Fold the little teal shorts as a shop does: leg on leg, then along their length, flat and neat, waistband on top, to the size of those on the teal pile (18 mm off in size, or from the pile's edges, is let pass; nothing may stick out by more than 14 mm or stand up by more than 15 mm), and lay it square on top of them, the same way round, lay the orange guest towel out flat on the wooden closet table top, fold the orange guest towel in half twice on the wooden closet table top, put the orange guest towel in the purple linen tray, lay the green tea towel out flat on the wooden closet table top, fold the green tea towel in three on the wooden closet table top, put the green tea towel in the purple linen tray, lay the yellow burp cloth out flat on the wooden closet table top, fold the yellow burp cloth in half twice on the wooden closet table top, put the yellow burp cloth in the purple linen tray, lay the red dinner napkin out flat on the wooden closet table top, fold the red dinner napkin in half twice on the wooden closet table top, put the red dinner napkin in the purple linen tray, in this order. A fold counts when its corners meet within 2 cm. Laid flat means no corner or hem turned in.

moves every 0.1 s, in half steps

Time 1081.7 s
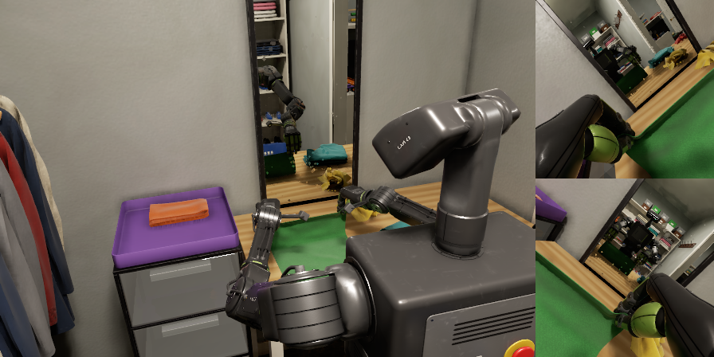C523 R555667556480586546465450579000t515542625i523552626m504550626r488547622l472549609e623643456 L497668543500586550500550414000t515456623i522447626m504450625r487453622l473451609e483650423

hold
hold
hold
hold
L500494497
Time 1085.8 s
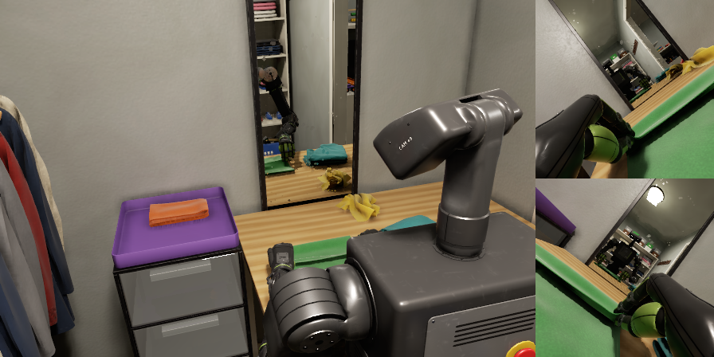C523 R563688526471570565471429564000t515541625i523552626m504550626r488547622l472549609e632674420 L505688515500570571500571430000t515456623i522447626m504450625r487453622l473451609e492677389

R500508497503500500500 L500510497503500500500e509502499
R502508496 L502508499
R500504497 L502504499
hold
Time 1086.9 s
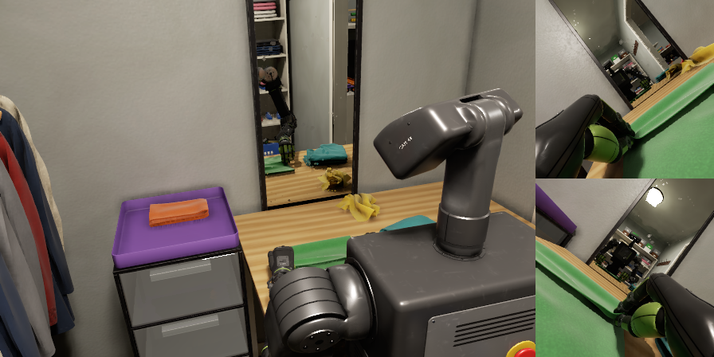C523 R563690526471570566472428564000t515541625i523552626m504550626r488547622l472549609e631675419 L505690515500569572500572431000t515456623i522447626m504450625r487453622l473451609e493678389

R498492501t501515494i497491496m500497497r500503500l500502500 L501492502t503479490i498516493m501505497r500498500l499497500
R497490502t500505497i498498498m500502498r500507500l500505500 L501492502t501495497i499502498m500498499r500493500l499494500
R498488504t500491499i499510500m500511500r500514500l499516501 L501490504t500510501i500489500m500489500r500488500l499483501
R498490504t501496499i500503499m500506500r500507500l499507500 L501488504t500509502i500493500m500492501l500491500
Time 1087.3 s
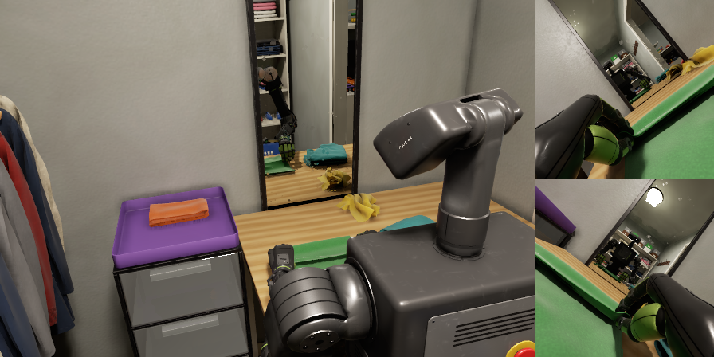C523 R563688527471570566472428564003t515539624i521557626m504556625r488556622l472559610e631675420 L505688516500569572500572431002t515459623i521442626m504443624r487444622l471440610e493677390

R498490504t501484500i500514499m500515501r500512500l500513500 L500488507t499520502i500487499m501485501r500489500l501487500
R498490504t500494500i500504499m500505500r500505500l501504499 L499490506t500509501i500496499m500494500l501495499
R498490504t500487500i500512500m500512500r500514500l500509500 L501490504t500512500i500490499m500489500r501491500l500489500
R497492502t500495500i500504500m500504500r500506500l501506500 L500492503t500503500i500497500m500497500r500494500l500495500
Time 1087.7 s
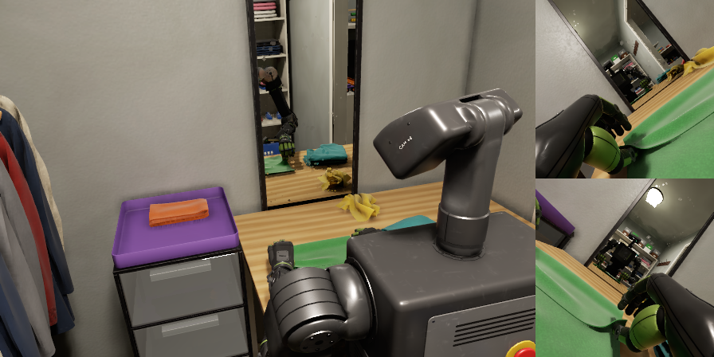C523 R562687528471570566472428564026t515527624i521567625m504567625r488568622l472568610e631674421 L505687518500569572500572431028t515474624i521432625m504431625r488433622l472430610e492677392

R498494501t500490500i500509500m500509500r500510500l500511500 L500492503t500508500i500492500m500492500r500490500l500491500
R499494498t500494500 L500494500
R502496493 L500496493
R506496488 L499496486
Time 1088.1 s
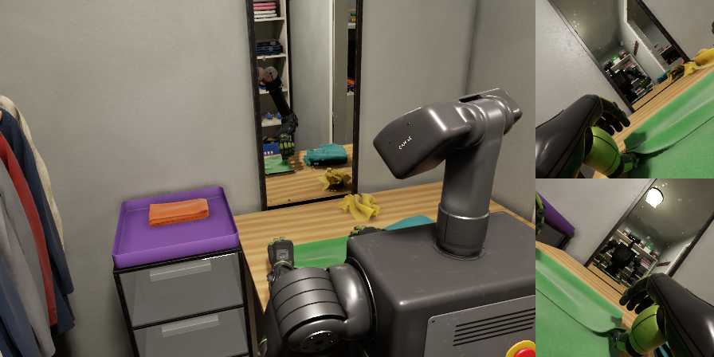C523 R562687527471570566471428564039t515520624i521574625m504574625r488575622l472577609e631674422 L505686517500569572500572431040t515480624i521426625m504426625r487425622l473423610e492676392

R508496484 L500496480
R509496481 L499496478
R507496480 L501496477
R507496480 L501496477
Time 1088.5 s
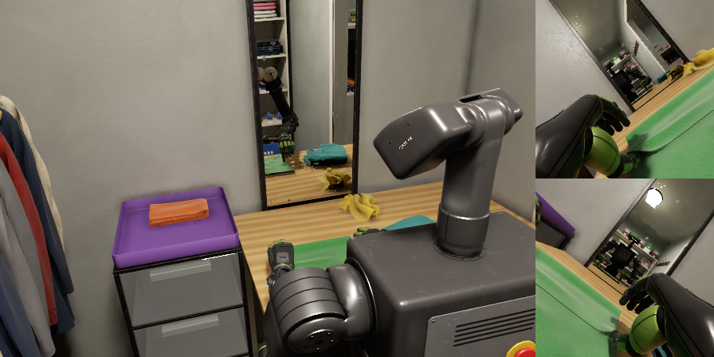C523 R564686524471570566472428563040t515519624i521574625m504574625r488575622l472577609e634675419 L505685513500569572500572431040t515481624i521426625m504425625r487425622l473423609e491678388

R507496480 L501496477
R507496480 L499496478
R505494484 L500494483
R505490486 L501492487
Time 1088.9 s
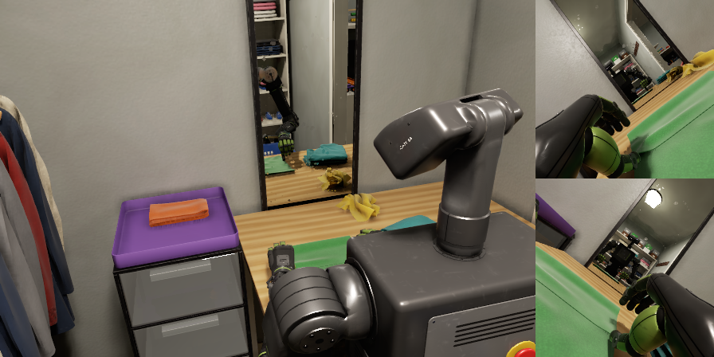C523 R565685520471570566472428564040t515519624i521574625m504574625r488575622l472577609e636675416 L505685509500569572500572431040t515481624i521426625m504425625r487425622l473423609e490679384

R505482489 L500482490
R503470490 L501470492
R502460493 L501462492
R500456493 L502456493
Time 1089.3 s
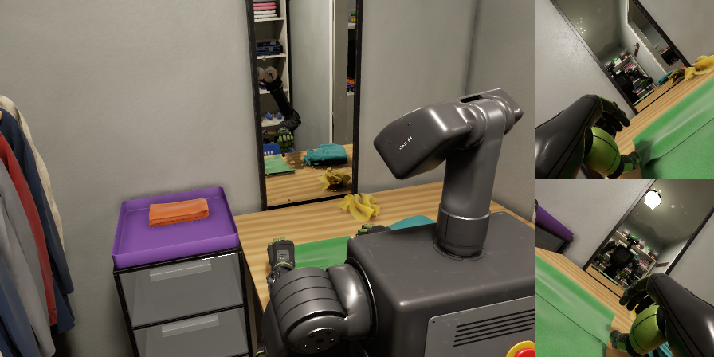C523 R566679519471570566472428564040t515519624i521574625m504574625r488575622l472577609e639674417 L505679508500569572500572431040t515481624i521426625m504425625r487425622l473423609e488678383

R501462494e519486516 L501460494
R501470494e515488514 L499470496
R500482497e509494509 L499484498
L499492498
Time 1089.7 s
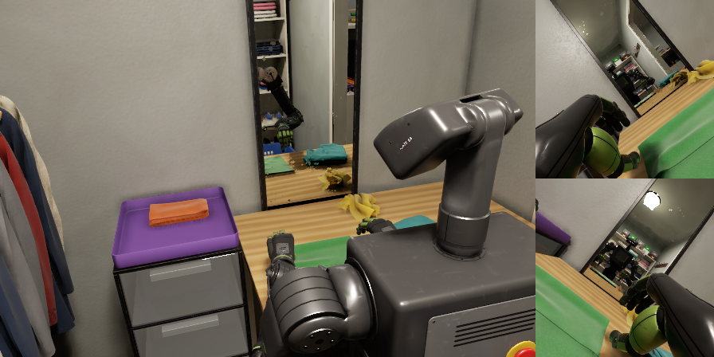C523 R566674518471570566472428564040t515519624i521574625m504574625r488575622l472577609e642672420 L505674507500569572500572431040t515481624i521426625m504425625r487425622l473423609e486677385

hold
hold
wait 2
R503500478496500498500t500497500i500503500m500503500r500503500l500503500 L505500476494500499500t500503500i500497500m500497500r500497500l500497500
R507500452490500497500t500494500i500506500m500506500r500506500l500506500 L509504451490500500500t500506500i500495500m500495500r500495500l500495500
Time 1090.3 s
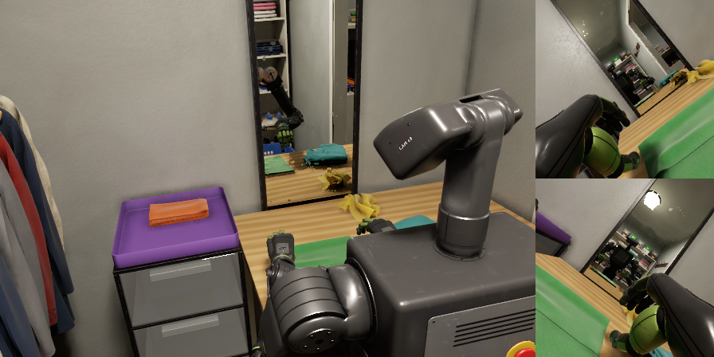C523 R566674517471571565471429564041t515519624i521575625m504575625r488575622l472578609e643672419 L505674506500570571500571430041t515481624i521425625m504425625r487424622l473423610e485677384

R512502429485500493500t500491500i500509500m500509500r500509500l501506500 L515506425484500499500t500509500i500491500m500491500r500491500l501494500
R516506417481500491500t500495500i500505500m500505500r500505500l500504500 L518506413480500500500t500505500i500496500m500496500r500496500l500496500
R515512425479500491500t500490500i500510500m500510500r500510500l500509499 L515508419477500502500t500510500i500490500m500490500r500490500l500492499e479498461
R512516439479500491500t500495500i500504500m500504500r500504500l500505500 L510512436476500501500t500505500i500496500m500496500r500496500l500495500
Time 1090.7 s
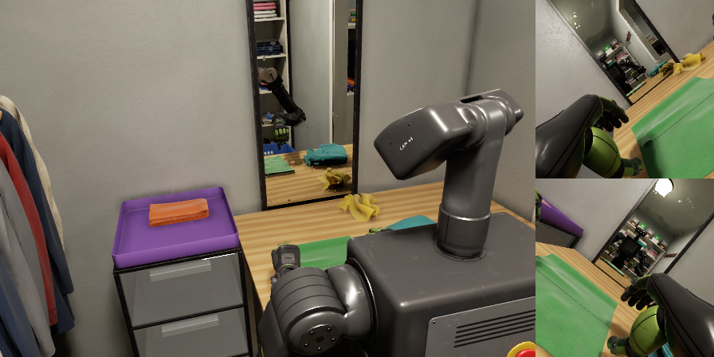C523 R570676501475580555468439573058t515510624i521584625m504584626r488584622l472586609e650671414 L509676489500579561500561421058t515490625i521417625m504417625r487416622l473415609e482678373

R509520454481500491500t500490500i500509500m500509500r500509500l500507498 L506518454476500501500t500510500i500490500m500491500r500490500l500493499
R507526462485500493500t500496500i500504500m500504500r500504500e517494493 L507522465477502499500t500505500i500495500m500495500r500495500l500495499
R508528470488502494500t500492500i500508500m500508500r500508499l500507497 L506524471477502499500t500508500i500492500m500492500r500492500l499493497
R508532474486502495500m500505500r500504499 L504528472477502499500i500495500m500494500l499494498
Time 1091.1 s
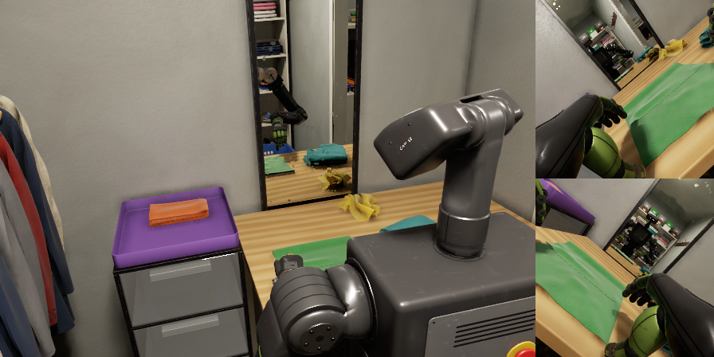C523 R572682492480587546465450579075t515502624i521592625m504592626r487593622l473591609e654670412 L510681480500589546500546411076t515499625i521407625m504408625r487407622l473408608e480677371

R506534478485500493500t500493500i500507500m500507500r500507500 L503528478478502501500t500507500i500494500m500493500r500494499l499493497
R506536481485500493500t500495500m500505500r500505500l499506497 L503530483478502501500t500506500i500494500m500494500r500494499l500493497
R503532488488502494500t501494500i499503501m500506500r500506500l499507497 L503528490478502501500t500506500i500494500m500494500r500494500l500495497
R500528493488502494500i500503500r500504500 L502524493478500501500
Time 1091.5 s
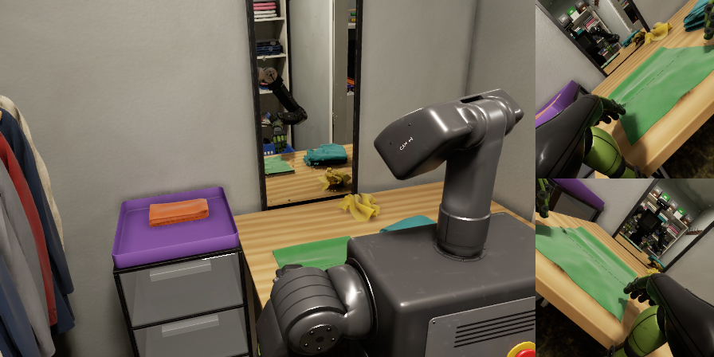C523 R573690488485592537464460584091t515493624i521600626m504600626r487600622l473597606e654670410 L511688476501595531498531405093t514507624i521398625m504399625r487399621l472400605e478677373

R499522496 L502520496486500501500
R500520497497500500500i500501500l500502499 L500520497
R500520497 L500520497
R502516499 L500516497
